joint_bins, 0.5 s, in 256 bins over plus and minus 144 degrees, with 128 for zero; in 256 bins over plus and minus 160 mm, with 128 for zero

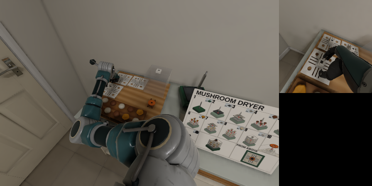R joints 56 -1 67 90 -45 -74 22, 517 -560 104, 34 11 -93, 0 -99 -12, 46, tips 15 16 125, 24 77 125, 6 77 125, -10 40 66, -21 39 60. Torso joints 739. Base. Head -68 45. Camera 85 -80 613, 26 -65 -71, -93 -37 0

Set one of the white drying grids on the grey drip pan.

127 128 129 127 129 129 127 123 128 128 128 128 128 128 128 128 128 128 128 128 128 128 128 128 128 128 128 128 128
